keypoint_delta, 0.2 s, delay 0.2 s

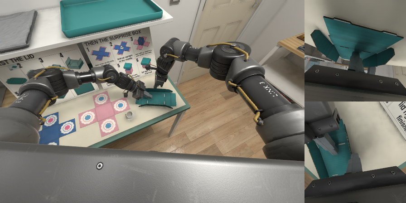R 21 587 475, -24 97 2, 6 -1 100, 0. L -15 612 412, 72 70 -3, 5 -1 100, 0. Base. Head 3 59. Camera 635, 0 85 52, 100 0 0

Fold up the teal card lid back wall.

R498516475501500499501500499 L500507499497504500497504500 B500500500 E499500
